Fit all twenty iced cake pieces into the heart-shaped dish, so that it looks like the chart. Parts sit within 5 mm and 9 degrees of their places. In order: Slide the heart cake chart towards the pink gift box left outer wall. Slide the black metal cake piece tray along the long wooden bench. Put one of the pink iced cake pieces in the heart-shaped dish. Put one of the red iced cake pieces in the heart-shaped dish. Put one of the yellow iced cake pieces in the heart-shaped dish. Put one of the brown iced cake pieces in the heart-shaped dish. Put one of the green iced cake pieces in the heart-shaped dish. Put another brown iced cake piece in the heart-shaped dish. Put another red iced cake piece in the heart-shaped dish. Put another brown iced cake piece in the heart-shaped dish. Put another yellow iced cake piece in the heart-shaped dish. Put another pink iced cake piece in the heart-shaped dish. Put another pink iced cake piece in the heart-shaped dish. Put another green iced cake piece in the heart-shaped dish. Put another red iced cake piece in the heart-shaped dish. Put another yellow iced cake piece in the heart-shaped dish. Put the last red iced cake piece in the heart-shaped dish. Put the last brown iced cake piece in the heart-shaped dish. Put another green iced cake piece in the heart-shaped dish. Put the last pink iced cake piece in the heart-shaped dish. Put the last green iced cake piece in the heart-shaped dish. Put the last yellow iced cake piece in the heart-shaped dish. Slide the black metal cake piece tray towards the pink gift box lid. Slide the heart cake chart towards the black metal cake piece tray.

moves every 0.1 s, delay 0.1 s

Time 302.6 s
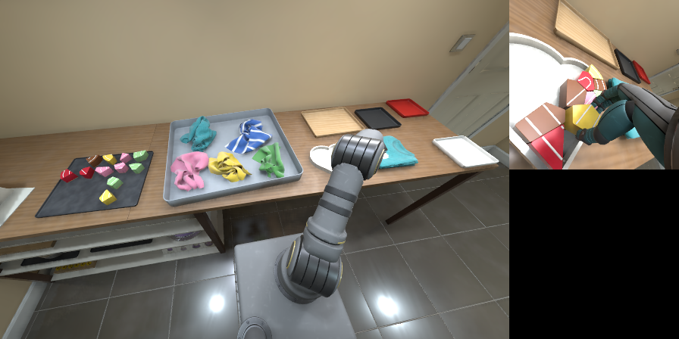C552 R614655377499600498548502588038t513513605i518564605m503563605e553570309 E490552

R499500501
hold
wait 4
R500500501501499500500
hold
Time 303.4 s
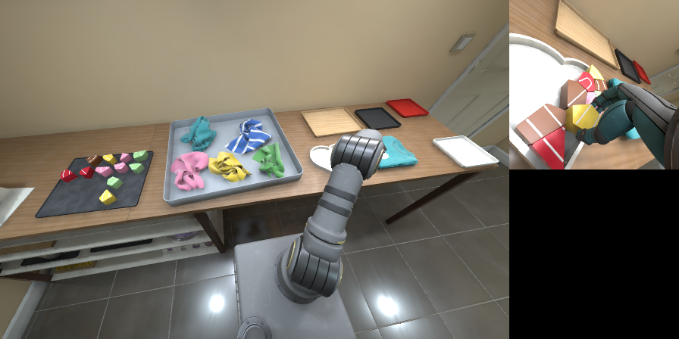C552 R613656378499600498548502588038t513513605i518564605m503563605e553570309 E490552

R500501501
R500502501
hold
R500502500
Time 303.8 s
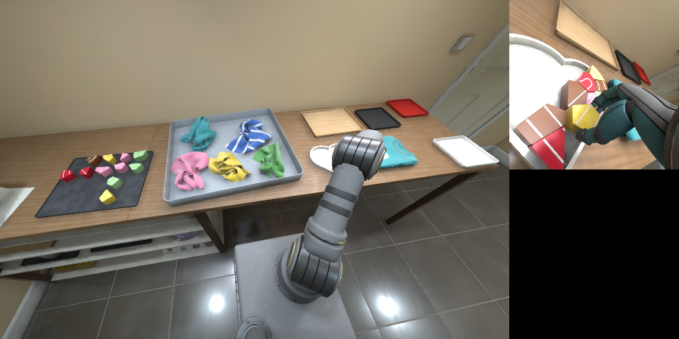C552 R613656378499600498547502588038t513513605i518564605m503563605e553570309 E490552

R500501500
R500501500
hold
hold
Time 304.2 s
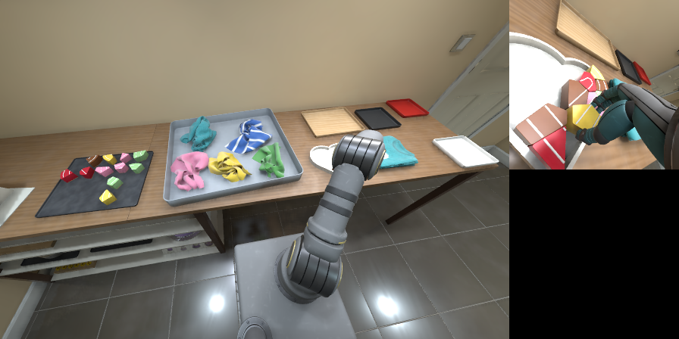C552 R614657378499600498547502588038t513513605i518564605m503563605e554571309 E490552

hold
Rt500503500i500498500m500499500
Rt500501500i500500501m500499500
Rt500499500i500501500m500501500
Rt500498500i500502500m500502500
Rt500498500i500503500m500503500
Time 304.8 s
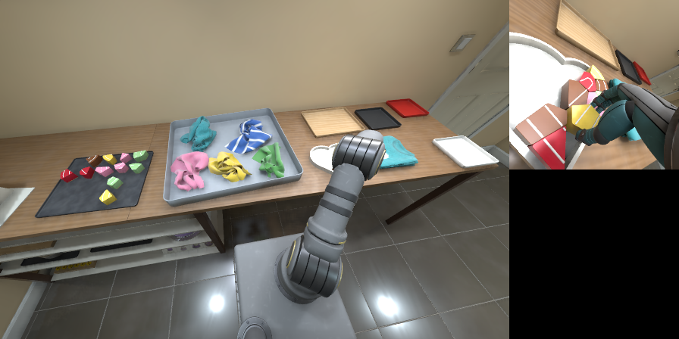C552 R614657378499600499547502588040t513512605i518565606m503564605e554571309 E490552

Rt500497500i500503500m500503500
Ri500503500
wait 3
R500495500
R499489500
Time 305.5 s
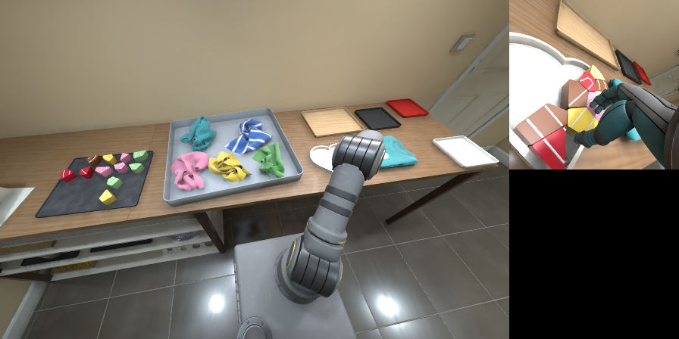C552 R614657378499600498547502588046t512509605i518569606m503567605e554571309 E490552

R496477500i500499500m500501500
R490467501t500501500
R475465503500498500500
R458469504500497500500
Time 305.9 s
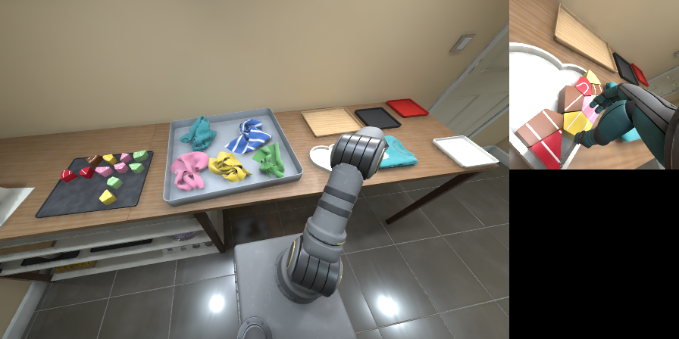C552 R612650378499600499547502588046t512509605i518568606m503568605e551568308 E490552

R444476504500495501500t500501499
R437480503500495501500
R435482504500494501500
R435483504500494500500
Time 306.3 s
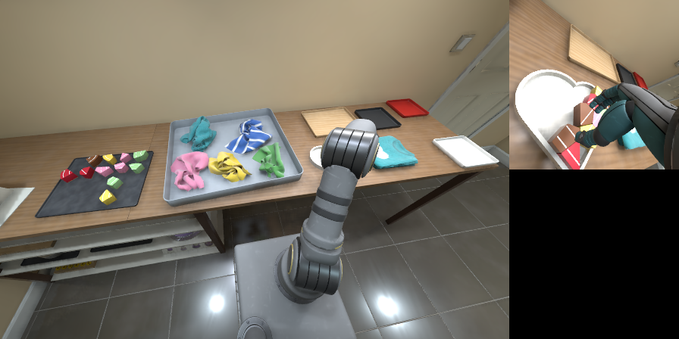C552 R596642379499600499543501590045t513510604i518568606m503568605e543561303 E490552

R435483505500494500500
R434483505500494500500
R434483505500494500500t500501500
R434483504500495501500e470490481
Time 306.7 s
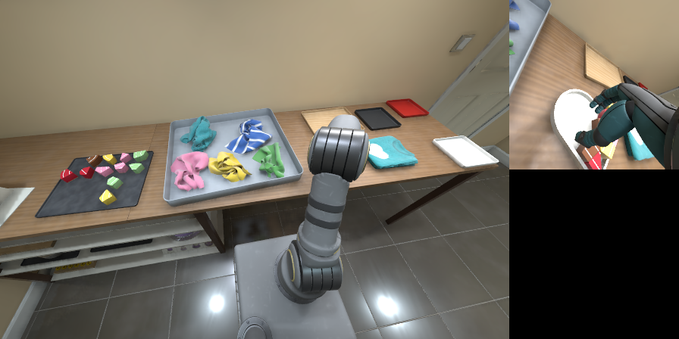C552 R576637381500600499537501593045t513510604i518568606m503568605e533556297 E490552

R434483503500495501500
R434484503500495501500
R435484504500494500500
R435486504500494500500
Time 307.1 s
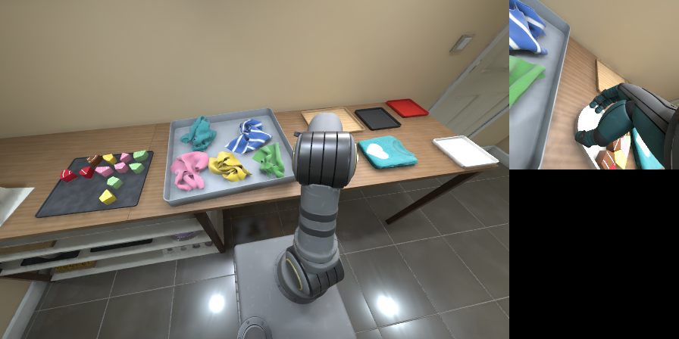C552 R556632382499600500532500595044t513511604i518568606m503568605e524553292 E490552

R434489505500494500500
R434492505500494500500
R433495505500494500500
R433497505500494500500
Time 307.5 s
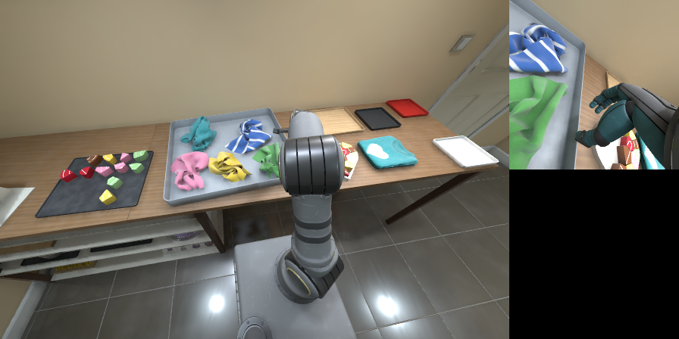C552 R536629384500600500526500597044t513511604i518568606m503568605e518552288 E490552

R432499505500494501500
R432499505500494501500
R432499505500494500500
R432499505500495500500e470512500
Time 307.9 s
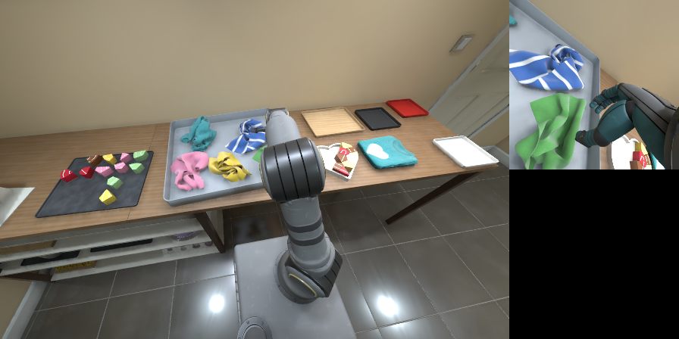C552 R515628386499600500520500598044t513511604i518568606m503568605e511553287 E490552

R432499505500495500500
R432500505500494500500
R432500505500494501500
R433500505500494501500
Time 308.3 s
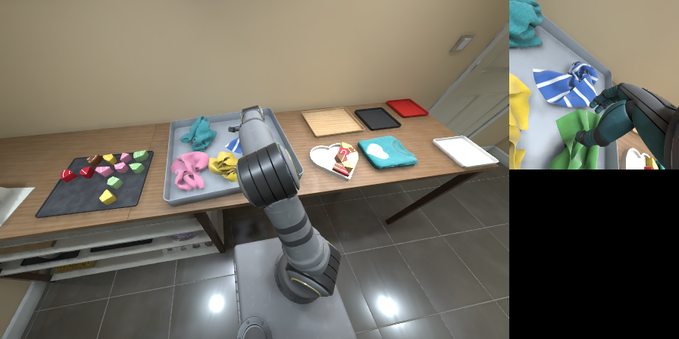C552 R494628388500600499514501599044t513511604i518568606m503568605e502557287 E490552

R438500505500495501500
R444500504500495500500
R457500503500496500500
R470499501
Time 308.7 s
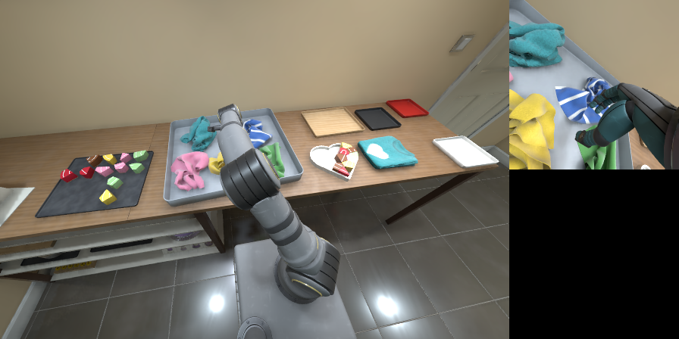C552 R475628389500600499509501600044t513511604i518568606m503568605e495562289 E490552

R484499501
R493499500
hold
hold
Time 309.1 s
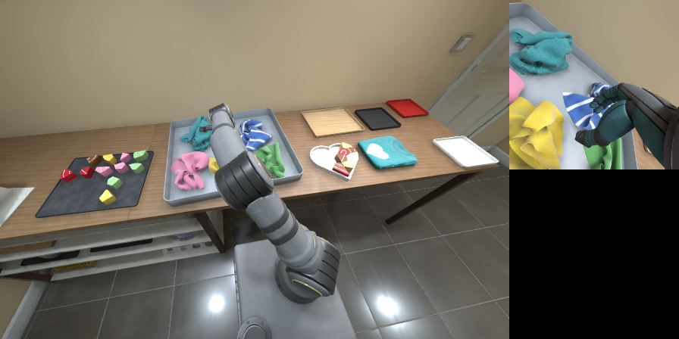C552 R469628390500600499507501600044t513511604i518568606m503568605e492565290 E490552

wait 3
R502500501
hold
R502499501
hold
hold
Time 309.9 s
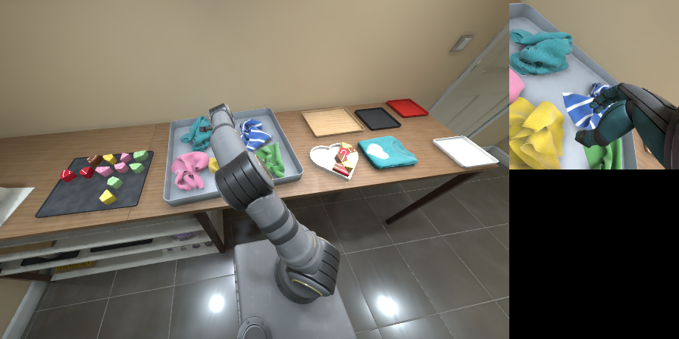C552 R469628390500600499507501600044t513511604i518568606m503568605e492565290 E490552

B500501500
B500506500
B501514500
B501522500
B502529499
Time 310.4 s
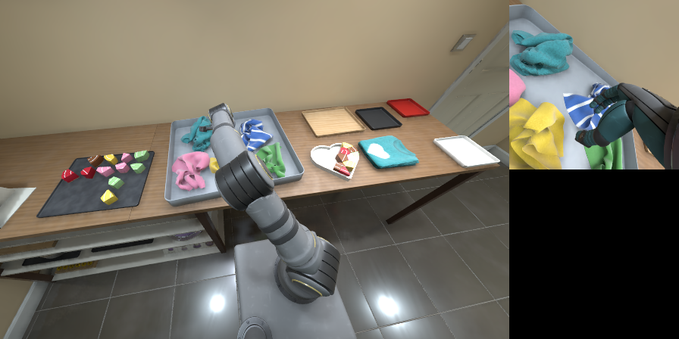C552 R469628390499600499507501600044t513511604i518568606m503568605e492565290 E490552

R500500500 B502536499
B503543499
B503549499
B503555499
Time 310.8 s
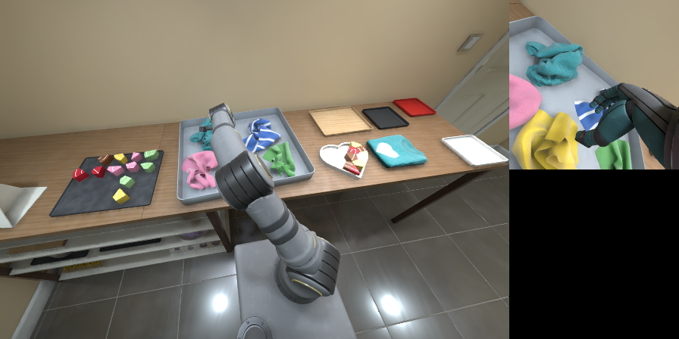C552 R469628390499600499507501600044t513511604i518568606m503568605e492565290 E490552

B503560499
B504565499
B504568499
B504572499
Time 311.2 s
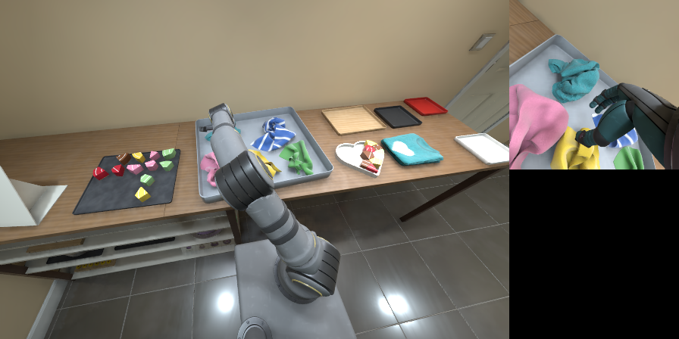C552 R469628390500600499507501600044t513511604i518568606m503568605e492565290 E490552

B504574499
B505576499
B505577498
B505578498
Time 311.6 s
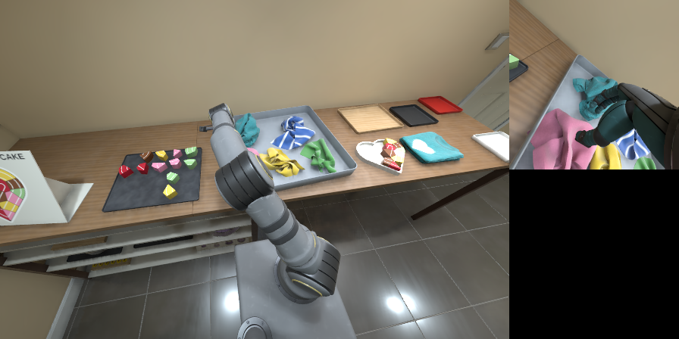C552 R469628390500600499507501600044t513511604i518568606m503568605e493565290 E490552

B504577499
B504575499
B504573499
B505570499
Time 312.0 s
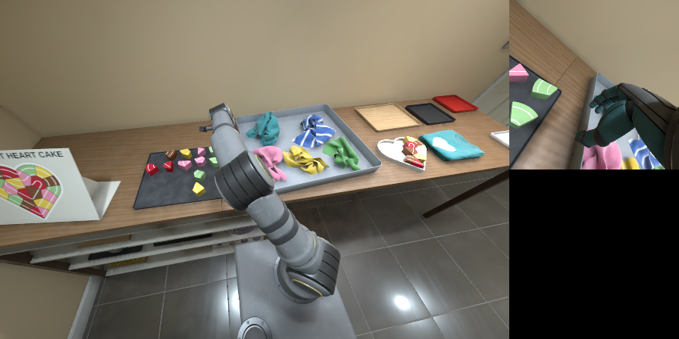C552 R469628390500600499507501600044t513511604i518568606m503568605e493565290 E490552

B504567499
B504562498
B503557499
B503552499
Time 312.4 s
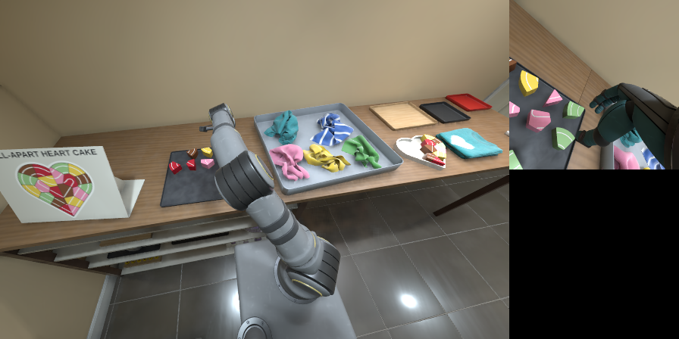C552 R470628390500600499507501600044t513511604i518568606m503568605e493565290 E490552

B503546499
B502540499
B502532500
B501525500
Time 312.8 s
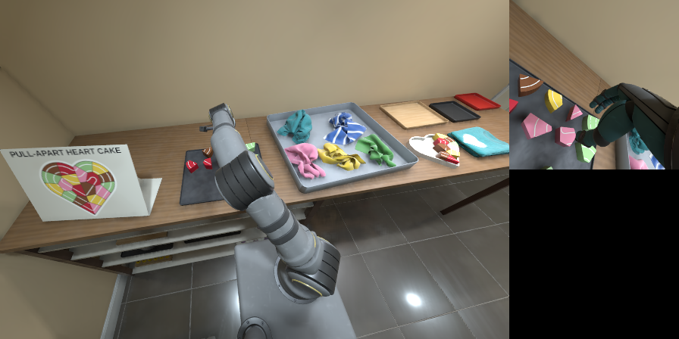C552 R470628390500600499507501600044t513511604i518568606m503568605e493565290 E490552

B501518500
B501510499
hold
hold
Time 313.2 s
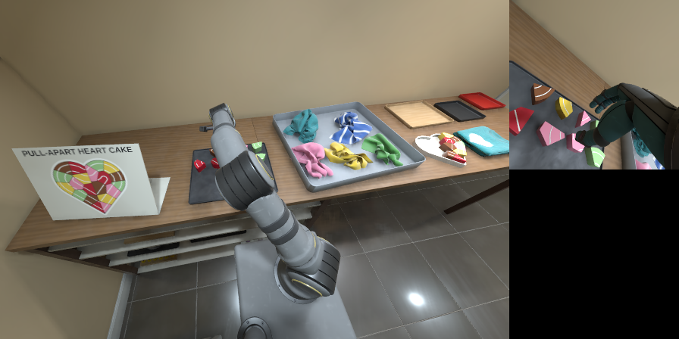C552 R470628390500600499507501600044t513511604i518568606m503568605e493565290 E490552

hold
hold
hold
hold
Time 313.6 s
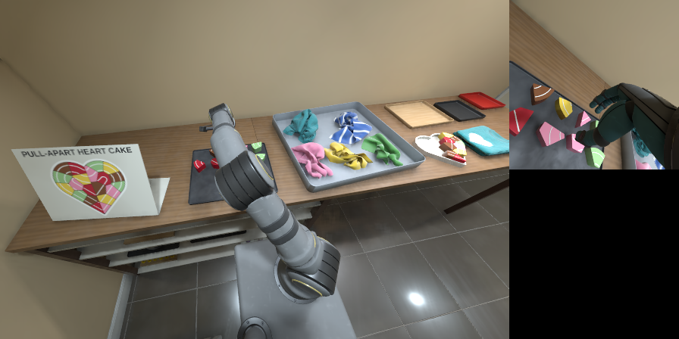C552 R469628390500600499507501600044t513511604i518568606m503568605e493565290 E490552

R500504499
R499509498
R497519496500499500500
R495529495500498500500
R495540494
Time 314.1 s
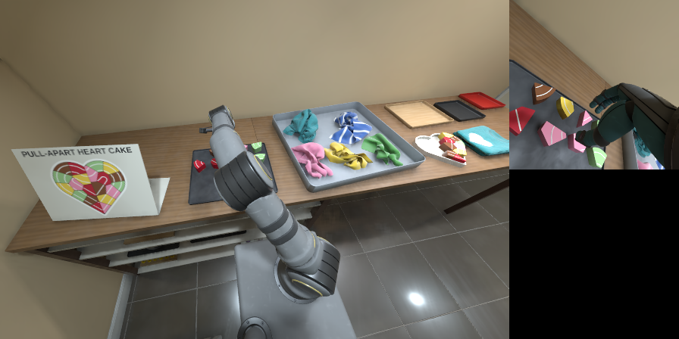C552 R469630389500600499507501600044t513511604i518568606m503568605e492565290 E490552

R495547494501498500500
R497549495
R499546496
R500536498
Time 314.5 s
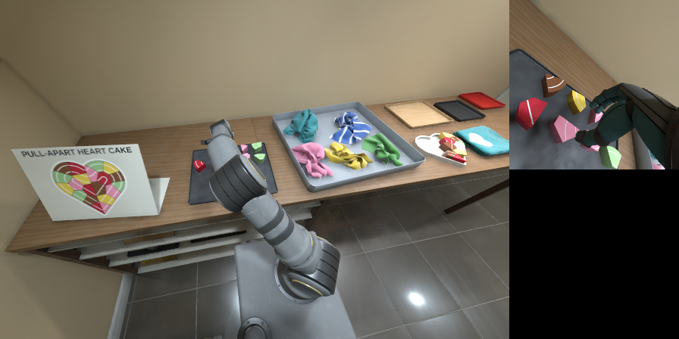C552 R467643388500600500505500600044t513511604i518568606m503568605e489568291 E490552

R501526499
R501515500
hold
hold
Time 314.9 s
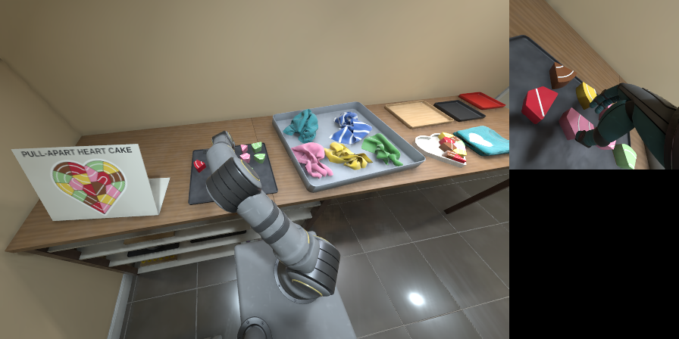C552 R467653387500600500505500600044t513511604i518568606m503568605e487572292 E490552

hold
hold
R501501500
R500502500
R500505500
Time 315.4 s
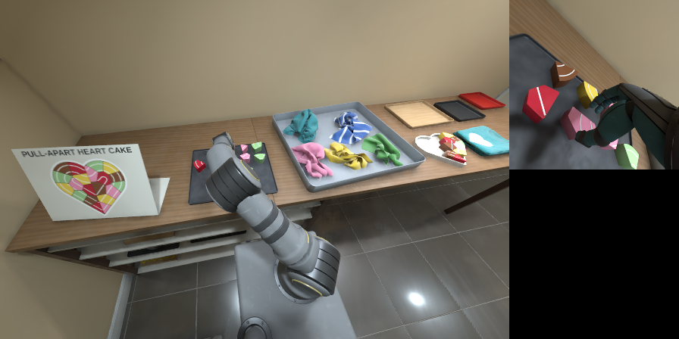C552 R467653387500600500505500600044t513511604i518568606m503568605e487572293 E490552

R500508500499501500500
R500511500
R500513500
R500513500
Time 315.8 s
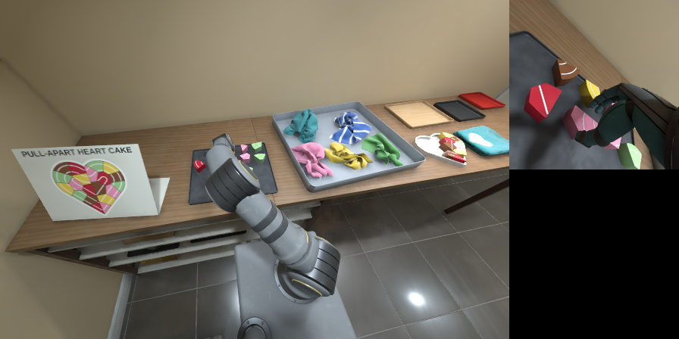C552 R467656387500600500505500600044t513511604i518568606m503568605e486573293 E490552

R501512500
R501509501
R501506501
R500504501
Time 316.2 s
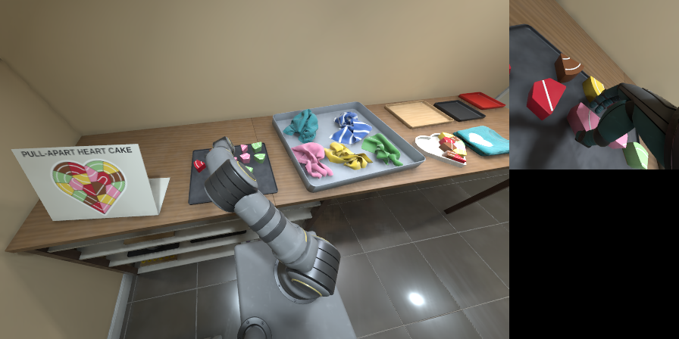C552 R467660387500600499505501600044t513511604i518568606m503568605e485575294 E490552

R500502500
hold
hold
hold
hold
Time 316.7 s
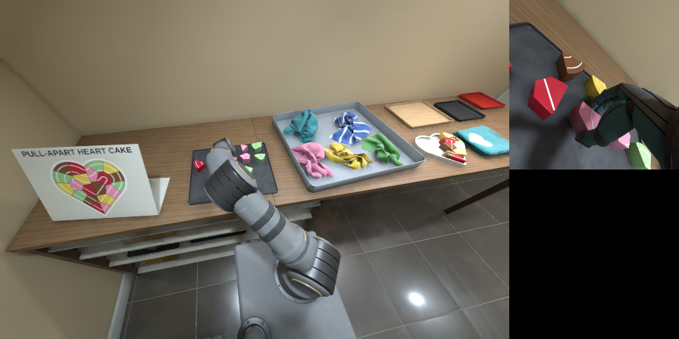C552 R466661387500600499505501600044t513511604i518568606m503568605e485576294 E490552

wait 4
Rt500505500i500495500m500495500
hold
Rt500505500i500495500m500495500
Rt500504500i500494500m500495500
Rt500504500i500494500m500495500
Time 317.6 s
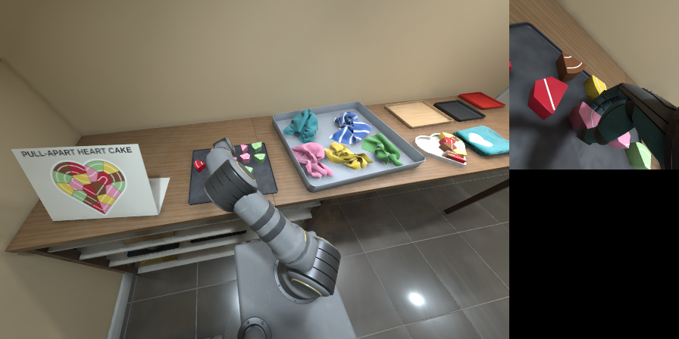C552 R466661387500600499505501600034t513516604i518563606m503562605e485576294 E490552

Rt500504500i500494500m500495500
Rt500499500m500501500
Rt500504499i500497499m500499499
Rt500506499i499497499
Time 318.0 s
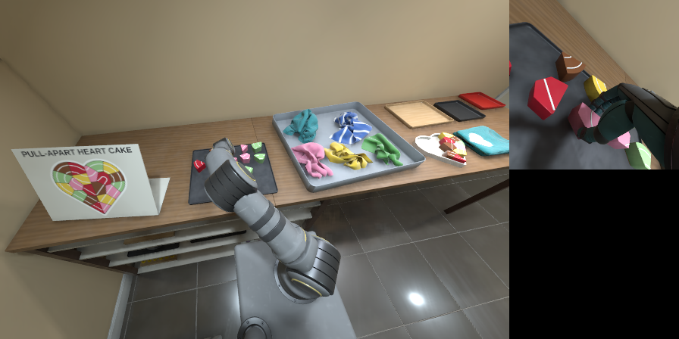C552 R466661387500600500505500600031t513516605i518558606m503560606e485576294 E490552

Rt500508499i499496499m500497499
Rt501506499
Ri500496499
hold
hold
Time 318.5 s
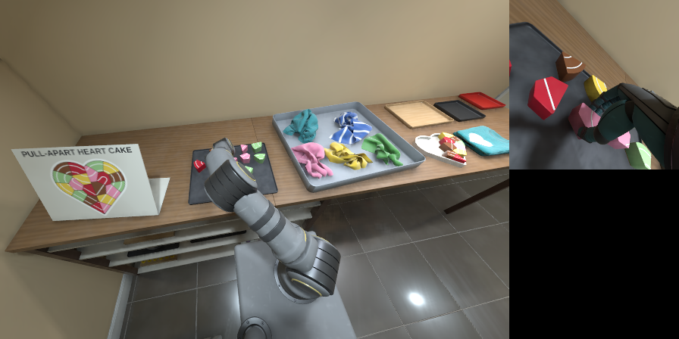C552 R466661387500600499505501600029t513517604i517558606m503560605e485576294 E490552

R500495500
R500490500
R501480500
R501471500
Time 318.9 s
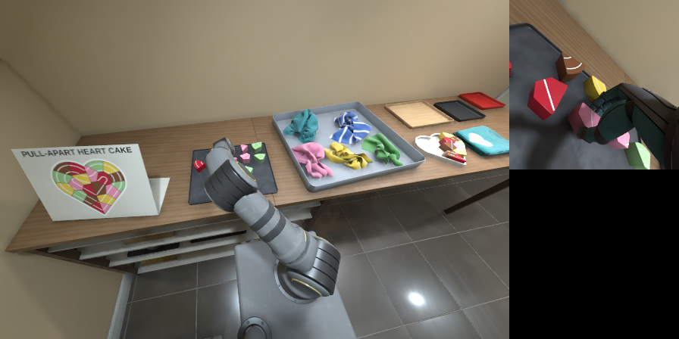C552 R466660387500600499505501600029t513517604i518557605m503560605e485575294 E490552

R501460500
R501453500
R501448501
R501447500
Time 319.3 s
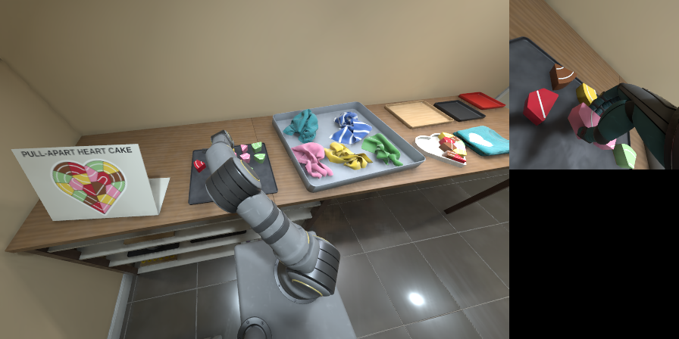C552 R466650387500600500505500600029t513517604i518557605m503560605e487571292 E490552

R501450501
R501456500
R502466500
R502476500
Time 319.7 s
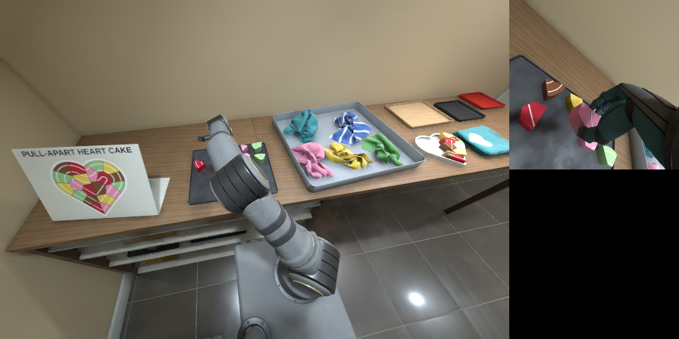C552 R466634387500600500506500600029t513517604i518557605m503560605e491566289 E490552

R501486500t499506499
R501493500
hold
hold
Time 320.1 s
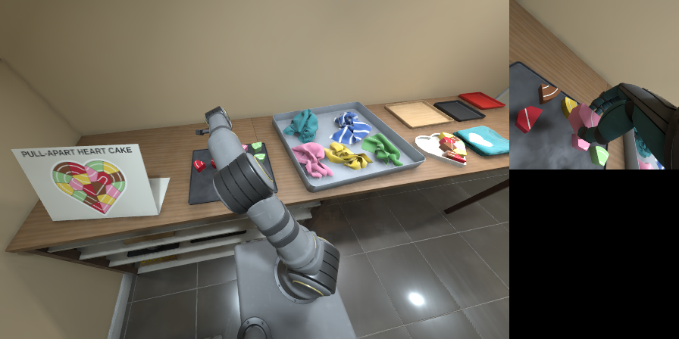C552 R466628387500600500505500600029t512517604i518557605m503560605e492564288 E490552

hold
hold
B500498500
B500494500
B500489500
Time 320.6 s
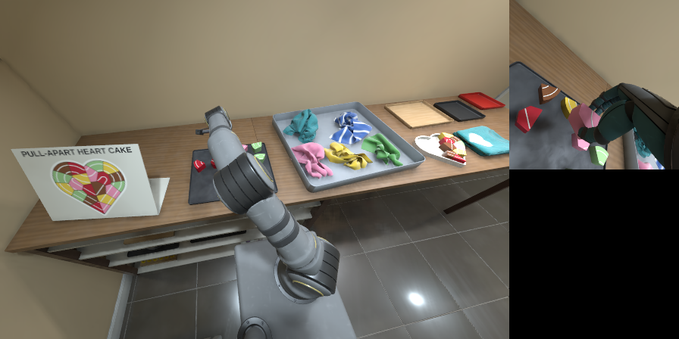C552 R467628387500600500505500600029t512517604i518557605m503560605e492564288 E490552

B500485500
B500481500
Rt501506499 B501476500
B501471500
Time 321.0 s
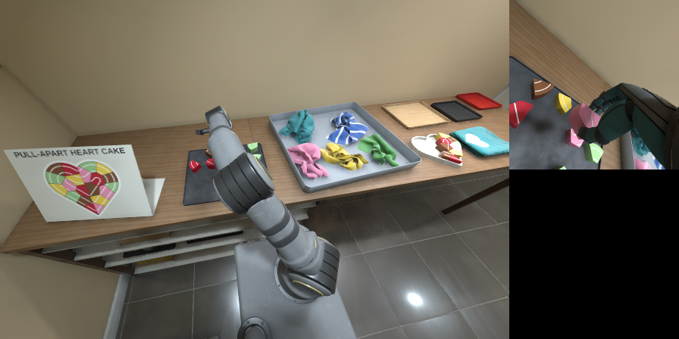C552 R467628387500600500506501600029t512517604i518557605m503560605e492564288 E490552

B501467500
B500463501
B501459501
B501455500
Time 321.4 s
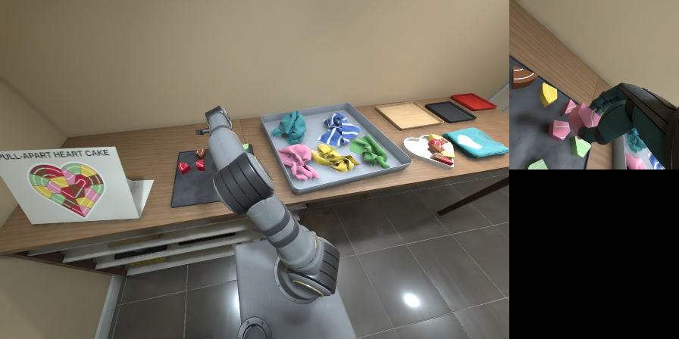C552 R467628387500600499506501600029t512517604i518557605m503560605e491564288 E490552

B501452500
B500448500
B501444501
B501441501
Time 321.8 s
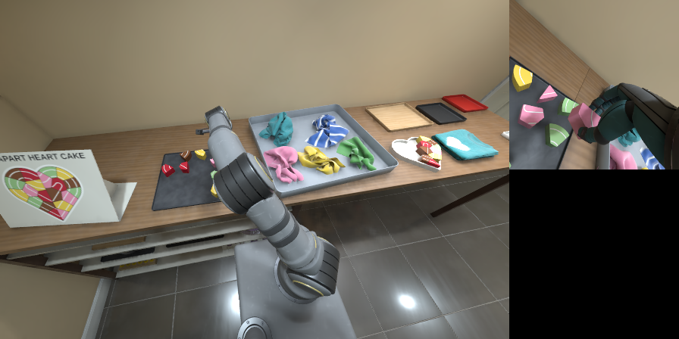C552 R467628387500600499505501600029t512517604i518557605m503560605e490564288 E490552

B501438501
B501435500
R501499500 B501433500
B501430500
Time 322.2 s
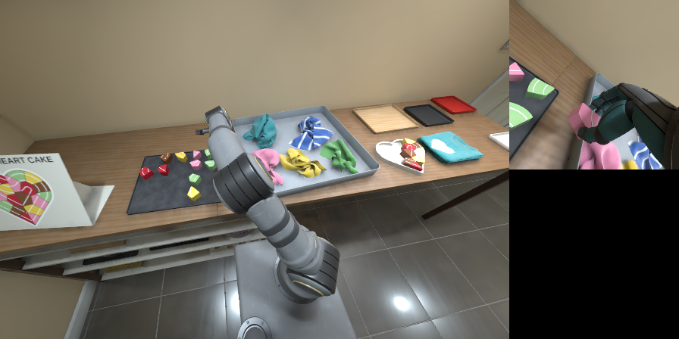C552 R467628387500600500505500600029t512517604i518557605m503560605e489564288 E490552

B501428501
B501426501
B501424501
B501423500
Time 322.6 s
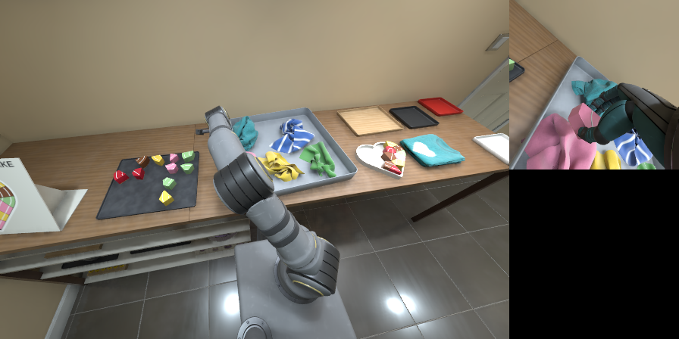C552 R466628387500600499505501600029t512517604i518557605m503560605e489564287 E490552

B502421500
B502420500
B502420501
B501420501
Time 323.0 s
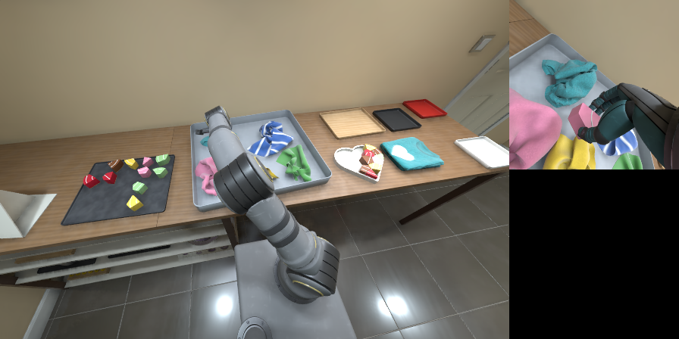C552 R466628387500600499505501600029t512517604i518557605m503560605e488564287 E490552

B501419501
B501419500
B501419500
B501420501
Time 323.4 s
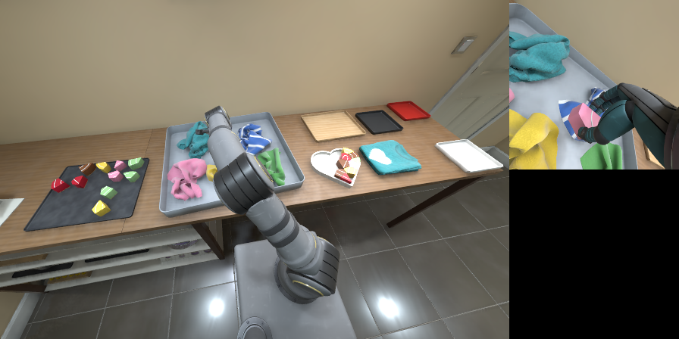C552 R466628387500600500505501600029t512517604i518557605m503560605e488564287 E490552

B502421501
B502422501
B501423500
B501424500
